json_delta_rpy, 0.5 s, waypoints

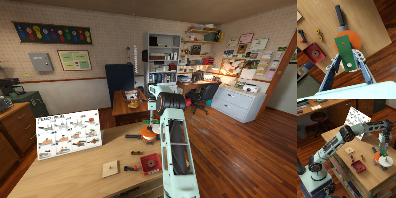R 623 -203 200, 0 0 -100, 91 -42 0, 47. Camera 5 98 682, 84 -37 -39, -40 -92 0

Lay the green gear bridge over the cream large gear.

{"arm": {"position": {"x": -0.6, "y": -28.4, "z": -15.2}, "rotation": {"roll": -0.3, "pitch": -0.1, "yaw": 0.0}, "grip": 0.25}}
